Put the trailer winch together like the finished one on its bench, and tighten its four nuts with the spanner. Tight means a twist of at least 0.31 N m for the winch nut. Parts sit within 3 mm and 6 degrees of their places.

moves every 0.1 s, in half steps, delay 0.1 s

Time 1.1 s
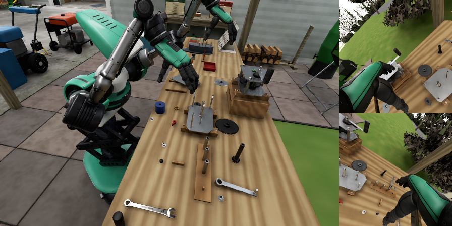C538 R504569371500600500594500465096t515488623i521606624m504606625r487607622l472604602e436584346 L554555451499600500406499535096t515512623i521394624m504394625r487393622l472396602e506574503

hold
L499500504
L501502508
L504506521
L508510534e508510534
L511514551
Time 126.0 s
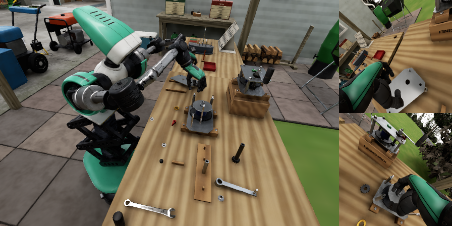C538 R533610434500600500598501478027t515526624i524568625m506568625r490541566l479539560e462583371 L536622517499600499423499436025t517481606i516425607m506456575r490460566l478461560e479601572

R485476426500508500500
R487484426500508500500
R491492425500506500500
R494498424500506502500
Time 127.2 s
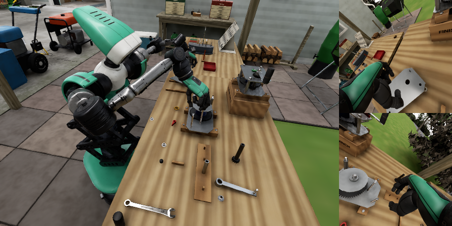C538 R528605386500600500594500467027t515526624i524568625m506568625r490541566l479539560e440589346 L536622517499600499423499436025t517481606i516425607m506456575r490460566l478461560e479601572

R504512425
R509520428
R513526429
R515528428
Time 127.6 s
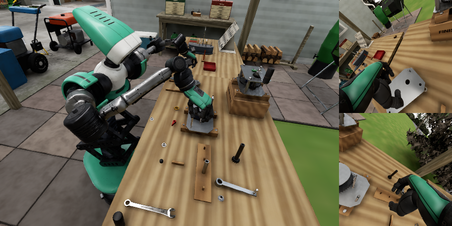C538 R528607372500600500594500465027t515526624i524568625m506568625r490541566l479539560e436592343 L536622517499600499423499436025t517481606i516425607m506456575r490460566l478461560e479601572

R513528427
R513528429
R515526430
R515528430
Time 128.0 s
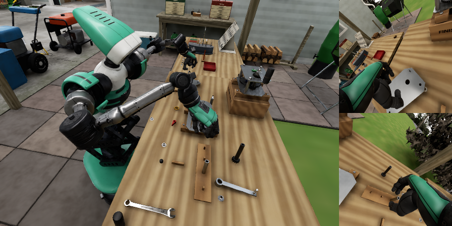C538 R531613357500600500594500465027t515526624i524568625m506568625r490541566l479539560e433596340 L536622516499600499423499436025t517481606i516425607m506456575r490460566l478461560e479601572

R513530431e491508494
R511536439
R508546459
R504556480
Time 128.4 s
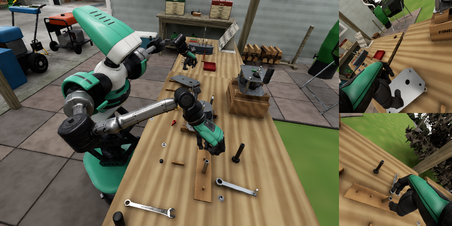C538 R534619343500600501594501465027t515526624i524568625m506568625r490541566l479539560e432598339 L536622516499600499423499436025t517481606i516425607m506456575r490460566l478461560e479601572

R501554494
R500544500
R500532500
R500518500
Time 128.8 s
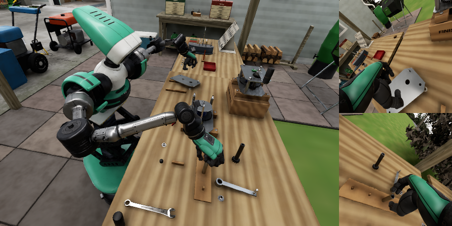C538 R535631341500600500594500465027t515526624i524568625m506568625r490541566l479539560e430603338 L536622516499600499423499436025t517481606i516425607m506456575r490460566l478461560e479601572

R500508500
hold
hold
Ri500501500
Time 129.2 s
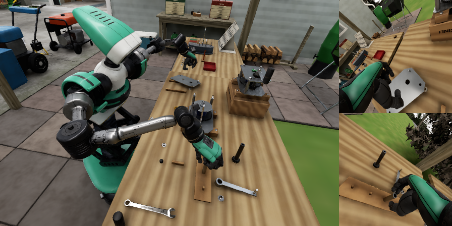C538 R535633341500600500594500465027t515526624i524568625m506568625r490541566l479539560e430603338 L536622517499600499423499436025t517481606i516425607m506456575r490460566l478461560e479601572

Rt501504499i499499500m500498499l500500499
Rt500501500i500499500m500497500l501500500
Ri500501500m500499500
Rt500505500i500498500m500498500r500500499l500501499
Rt500500501i500499500m500499500r500500501l500501500
Rt500501500m500498500r500499500
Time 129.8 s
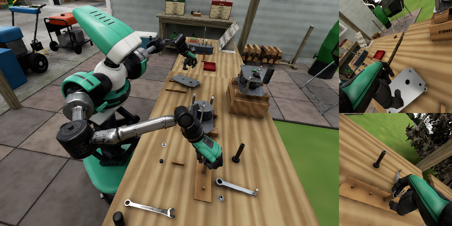C538 R535633341500600500594500465022t515529624i524567625m506565625r490541565l479539559e430603338 L536622517499600499423499436025t517481606i516425607m506456575r490460566l478461560e479601572

Rt500506498i500497499m500496499r500500498l500500499
Rt500502500i500497500m500498500r500500501l500499500
Rr500500501
Rt500496501i500503501m500501501l500500501
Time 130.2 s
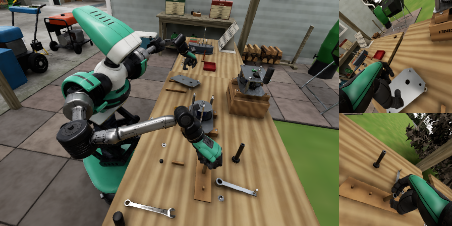C538 R535633341500600500594500465016t515532624i524564625m506563625r490540566l479539559e430603338 L536622517499600499423499436025t517481606i516425607m506456575r490460566l478461560e479601572

Rt500503499i499500500m500498499r500500499l500501500
Rt500502500i500498500m500498500r501500500l501500500
Rt500503500i500496500m500498500r500500501l501500500
Rt500501501i501496501m500499501r500500501
Rt500501500i500499500m500499500r499500500
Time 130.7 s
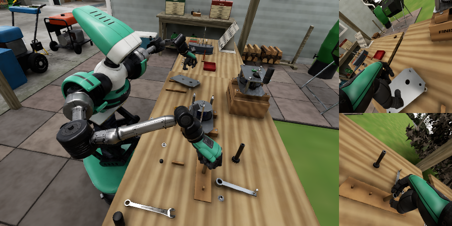C538 R535633341500600500594500465013t515533624i524562625m506561625r490540566l479539559e430603338 L536622517499600499423499436025t517481606i516425607m506456575r490460566l478461560e479601572

Rt501507498i499497499m500496499r500500498l500500499
Rt499500500i500499500m500499500r500500499l499500500
Rt500498500i500501500m500498500
Rt500501500i500499500
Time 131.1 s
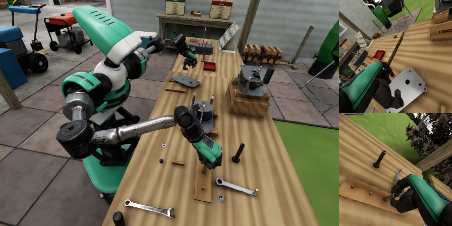C538 R535633341500600500594500465011t515534624i524561626m506559625r490540565l479539559e430603338 L536622517499600499423499436025t517481606i516425607m506456575r490460566l478461560e479601572

Rt501509498i499495499m500496499r500501498l501500498
Rt501514496i499493498m500495497r500500497
Rt501512496m500495497r500500497l501501497
Rt501512496i499492497m500494497r500500497
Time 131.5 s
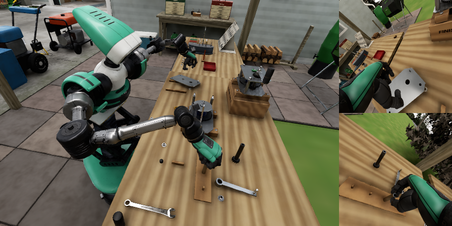C538 R535633341500600500594500465007t515537623i523560625m506557624r490540563l479539557e430603338 L536622517499600499423499436025t517481606i516425607m506456575r490460566l478461560e479601572

Rm499495498r500500497l500500498
Rr500500497l500500498
Rl500500498
Rm500497499r500501497l500501498
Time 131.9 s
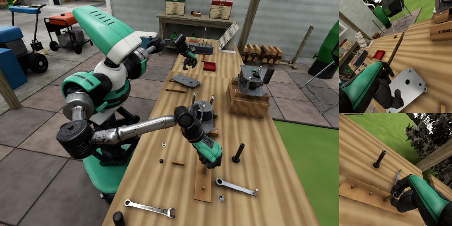C538 R535633341500600500594500465005t515537623i524560625m505556624r490540559l479540554e430603338 L536622517499600499423499436025t517481606i516425607m506456575r490460566l478461560e479601572

hold
Rr500501498l500501498
hold
hold
R498492502r499501499l500501499
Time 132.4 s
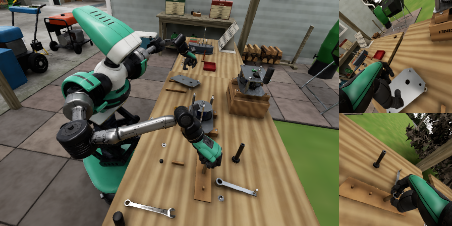C538 R535633341500600500594500465006t515537623i524560625m506556624r490541557l478541552e430603338 L536622516499600499423499436025t517481606i516425607m506456575r490460566l478461560e479601572

R498482502
R500468500
R502456502
R498444512
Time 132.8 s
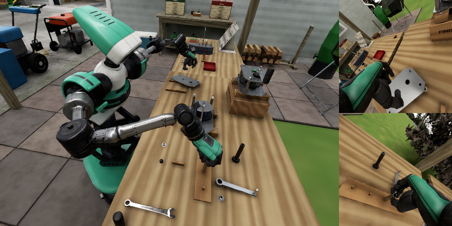C538 R535630341500600500594500465006t515537623i524560625m506556624r490542556l478542551e430602338 L536622516499600499423499436025t517481606i516425607m506456575r490460566l478461560e479601572

R494438523
R490438541
R486440552
R486442556
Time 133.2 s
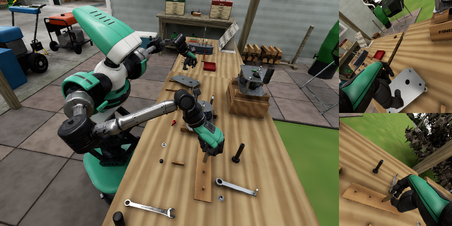C538 R534618345500600500594500465006t515537623i524560625m506556624r490542556l478542551e432598339 L536622516499600499423499436025t517481606i516425607m506456575r490460566l478461560e479601572

R485442558
R486442556
R485448558
R488460563
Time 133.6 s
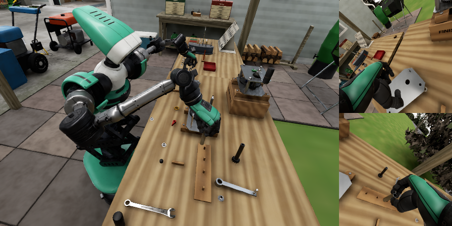C538 R531606357500600500594500465005t515537623i524560625m506556624r490542556l478542551e434593341 L536622516499600499423499436025t517481606i516425607m506456575r490460566l478461560e479601572

R491472570e515474517
R494486576
R493494580
R495498580
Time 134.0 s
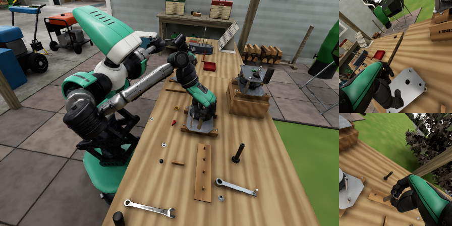C538 R529600373500600500594500465005t515537623i524560625m506556624r490542556l478542551e439588345 L536622517499600499423499436025t517481606i516425607m506456575r490460566l478461560e479601572

R495496580
R496496579t503511496i498491497r500501500
R494498574
R495500558
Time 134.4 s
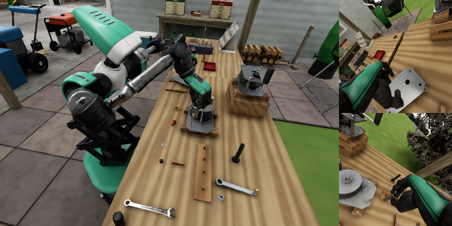C538 R528600389500600500594500465005t515537623i524560625m506556624r490543556l478542551e444585350 L536622517499600499423499436025t517481606i516425607m506456575r490460566l478461560e479601572

R496504542
R498508524
R498510510
hold
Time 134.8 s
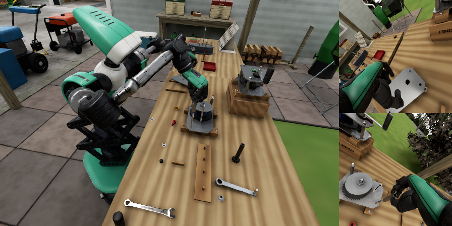C538 R528601397500600500594500465005t515537623i524560625m506556624r490543556l478542551e446585352 L536622517499600499423499436025t517481606i516425607m506456575r490460566l478461560e479601572

R498502500
hold
Rm500498500
hold
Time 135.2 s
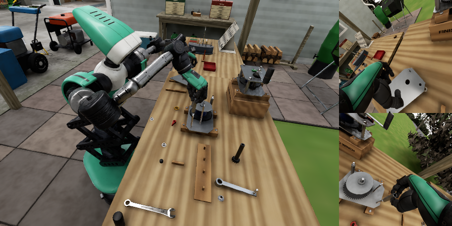C538 R527602397500600500594500465005t515537623i524560625m506556624r490543556l478542551e446585352 L536622517499600499423499436025t517481606i516425607m506456575r490460566l478461560e479601572

hold
R500500498
R502500498
R503500496
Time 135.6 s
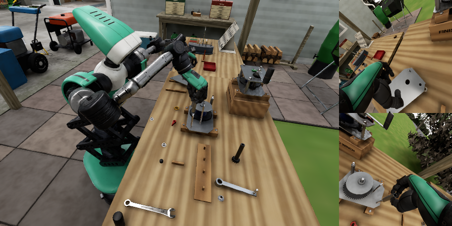C538 R528602397500600500594500465005t515537623i524560625m506556625r490543556l478542551e446585352 L536622517499600499423499436025t517481606i516425607m506456575r490460566l478461560e479601572

R502502498
R500504498
R500506500
R500508500
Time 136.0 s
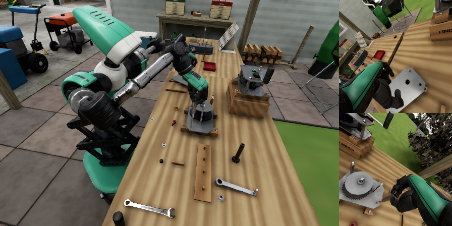C538 R528603396500600500594500465005t515537623i524560625m506556625r490543556l478542551e446586351 L536622517499600499423499436025t517481606i516425607m506456575r490460566l478461560e479601572

R500510500
R498510500
R498510500
R500510502
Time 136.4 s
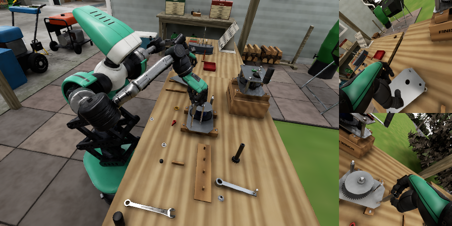C538 R528605396500600500594500465005t515537623i524560625m506556625r490543556l478542551e446586351 L536622517499600499423499436025t517481606i516425607m506456575r490460566l478461560e479601572

R500510502
R498510502
R498510500
R498510500
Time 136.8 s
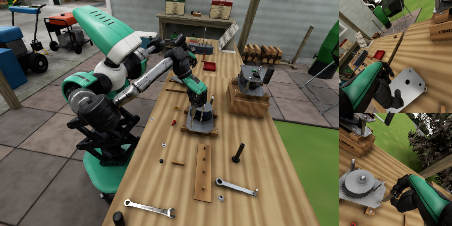C538 R528607397500600500594500465005t515537623i524560625m506556625r490543556l478542551e446587350 L536622517499600499423499436025t517481606i516425607m506456575r490460566l478461560e479601572

R498510500
R498512500
R500512500
R500510500
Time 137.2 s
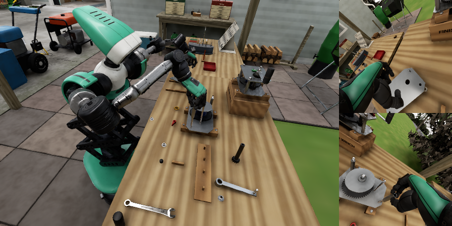C538 R528610396500600500594500465005t515537623i524560625m506556625r490543556l478542551e445589350 L536622517499600499423499436025t517481606i516425607m506456575r490460566l478461560e479601572

R498510500
R498510502
R498510502
R500510500
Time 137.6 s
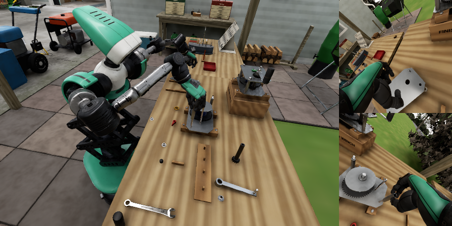C538 R528612397500600500594500465005t515537623i524560625m506556625r490543556l478542551e445590349 L536622516499600499423499436025t517481606i516425607m506456575r490460566l478461560e479601572

R500512500
R498512500
R498510500
R500510500
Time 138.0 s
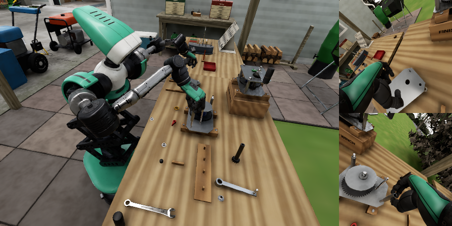C538 R528615397500600500594500465005t515537623i524560625m506556625r490543556l478542551e445591348 L536622517499600499423499436025t517481606i516425607m506456575r490460566l478461560e479601572

R500510500t501511497i498490497
R500510500
R500510500
R498512500
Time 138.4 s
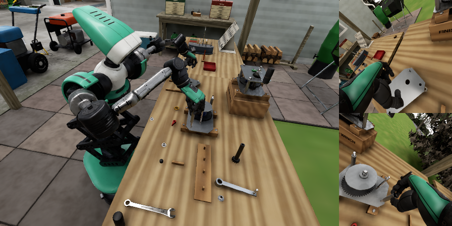C538 R528617397500600500594500465005t515537624i523560625m506556625r490543556l478542551e445592348 L536622517499600499423499436025t517481606i516425607m506456575r490460566l478461560e479601572

R498512500
R500510500
R500508500
R500510500
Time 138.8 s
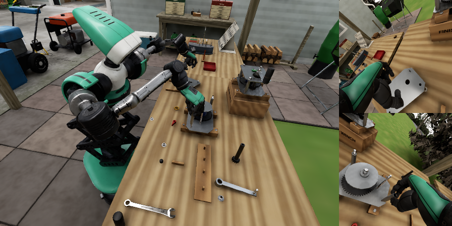C538 R528619397500600500594500465005t514537624i523559625m506556625r490543556l478542551e445593348 L536622517499600499423499436025t517481606i516425607m506456575r490460566l478461560e479601572

R498512500
R498512500
R500510500
R500510500
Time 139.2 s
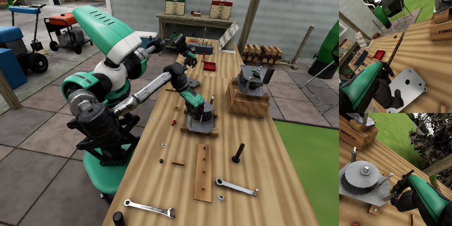C538 R527622397500600500594500465005t514537624i523559625m506556625r490543556l478542551e444594347 L536622517499600499423499436025t517481606i516425607m506456575r490460566l478461560e479601572

R500510500
R500510500
R500510500
R500510500
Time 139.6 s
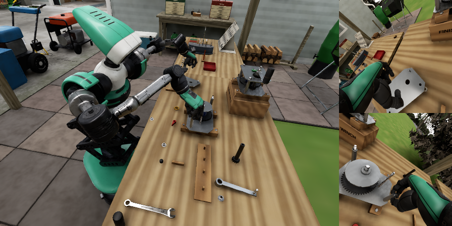C538 R528624397500600500594500465006t514537624i523559625m506556625r490543556l478542551e444595347 L536622517499600499423499436025t517481606i516425607m506456575r490460566l478461560e479601572

R498510500
R498510500
R500510500
R500510500
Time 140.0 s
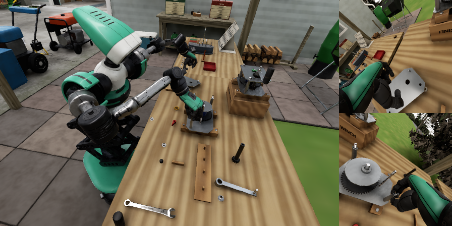C538 R527626397500600500594500465005t514537624i523559625m506556625r490543556l478542551e444596347 L536622517499600499423499436025t517481606i516425607m506456575r490460566l478461560e479601572

R500498500t503511496i498490496m501498499
hold
hold
hold
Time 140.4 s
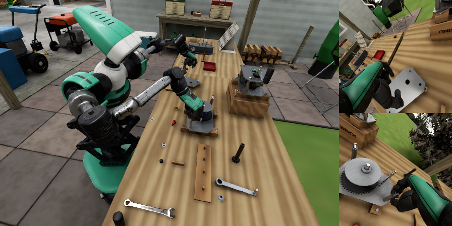C538 R528626397500600500594500465006t515537624i523559625m506556625r490543556l478542551e444596347 L536622516499600499423499436025t517481606i516425607m506456575r490460566l478461560e479601572

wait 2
Rt501507498i499494498m500499500
Rt500501500i500499500m500499500
Rt500499500i500501500m500501500
Rt500499500i500501500m500502500
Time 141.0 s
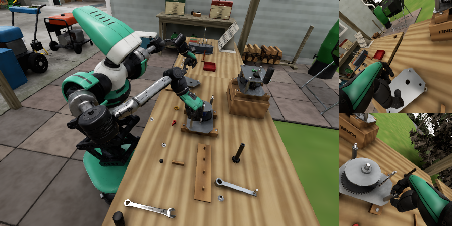C538 R528626397500600500594500465007t515536624i524560626m506556625r490543556l478542551e444596347 L536622517499600499423499436025t517481606i516425607m506456575r490460566l478461560e479601572

Rt500498500i500502500m500503500
Rt500498500i500502500m500503500
Rt500493500i500507500m500510500r500499502l500499502
Rt500492500r501497504l500499503
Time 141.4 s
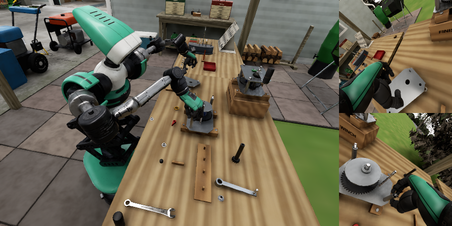C538 R528626397500600500594500465016t515532624i524564626m506561625r490543557l478542551e444596347 L536622517499600499423499436025t517481606i516425607m506456575r490460566l478461560e479601572

Ri500504500m500507500r500498506l501498505
Rr500499503l501499503
Rr500500502l501498503
Rr500500502l501499503
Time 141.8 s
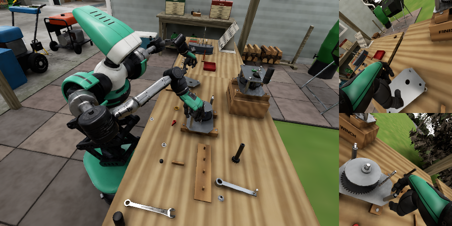C538 R528626397500600500594500465027t515526624i524568626m506568625r490540562l479540556e444596347 L536622517499600499423499436025t517481606i516425607m506456575r490460566l478461560e479601572

hold
Rr500500502l500500502
Rr500500502
Rr500500502l500500501
hold
R500498500
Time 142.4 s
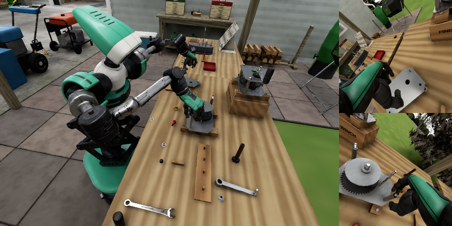C538 R528626397500600500594500465027t515526624i524568626m506568625r490540566l479539559e444596347 L536622517499600499423499436025t517481606i516425607m506456575r490460566l478461560e479601572

R500492500
R498482500
R498468502
R500456500
R502444498
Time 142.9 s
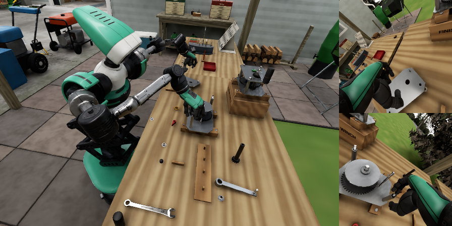C538 R527622397500600500594500465027t515526624i524568626m506568625r490540566l479539560e444594347 L536622516499600499423499436025t517481606i516425607m506456575r490460566l478461560e479601572

R510444490
R523456474
R536476458
R547488446
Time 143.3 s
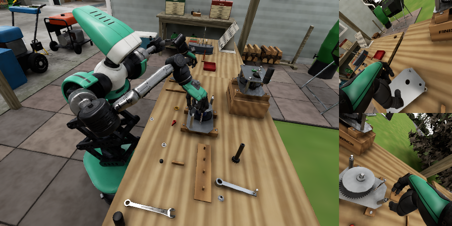C538 R531611393500600500594500465027t515526624i524568626m506568625r490540566l479539560e446590349 L536622517499600499423499436025t517481606i516425607m506456575r490460566l478461560e479601572

R550494440
R550496438
R552496440
R551498442
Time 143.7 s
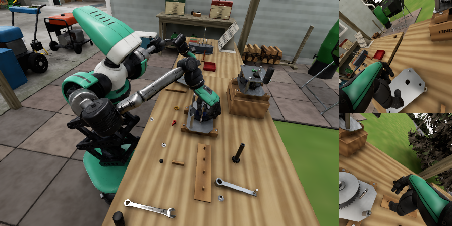C538 R540610383499600500594501465027t515526624i524568626m506568625r490540566l479539560e448591350 L536622516499600499423499436025t517481606i516425607m506456575r490460566l478461560e479601572

R553500445
R556508449
R559514454i500501500m500501501
R563520457
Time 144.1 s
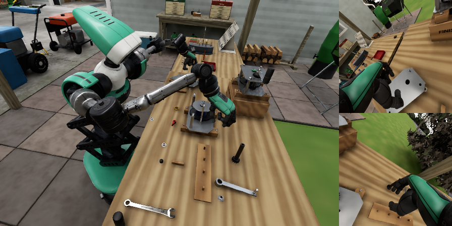C538 R552611370499600501594501465027t515526624i524568626m506568625r490540566l479539560e454592356 L536622516499600499423499436025t517481606i516425607m506456575r490460566l478461560e479601572

R563520459t500499500
R562520461
R557518466
R550516473
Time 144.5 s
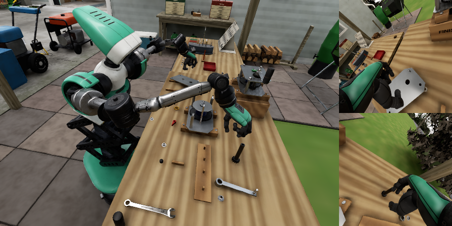C538 R565615361499600501594501465029t515525624i524569626m507569626r490540566l479539560e463593367 L536622516499600499423499436025t517481606i516425607m506456575r490460566l478461560e479601572

R537512478
R525508486
R514504492
R507500497
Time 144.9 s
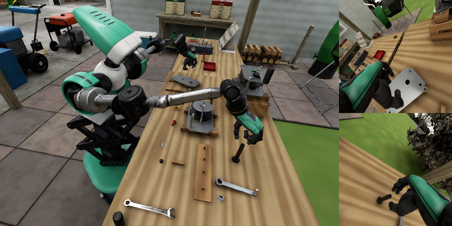C538 R572618357499600501594501465029t515525624i524569626m507569626r490540566l479539560e469592378 L536622517499600499423499436025t517481606i516425607m506456575r490460566l478461560e479601572

hold
hold
hold
Lt500500501i500499501
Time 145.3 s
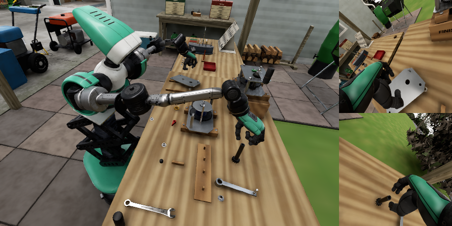C538 R572618357500600500594500465029t515525624i524569626m507569626r490540566l479539560e469592379 L536622517499600499423499436025t517481606i516425607m506456575r490460566l478461560e479601572

Lt500507507i499489505m499498508r500500503
Lt500523514i500469507m498480530r499495523l501501511
Lt500539509i503455501m497443539r496466545l498486536
Lt498546493i506460494m499421522r495425538l493447542
Li505477492m500440503r498419513l490419513
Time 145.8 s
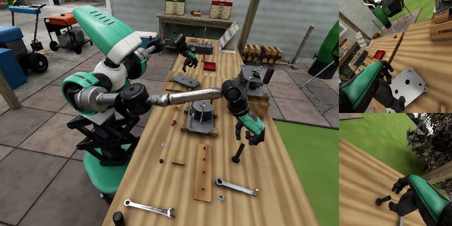C538 R572618357500600500594500465029t515525624i524569626m507569626r490540566l479539560e469592379 L536622517499600499423499436075t517504620i516393615m504434607r489453593l479462576e479601572

Lm501471493l490432487
Lt500506494m500489495r502481492l498465479
Lt500502496r501493495
R500500500 Lt500501498l502497496
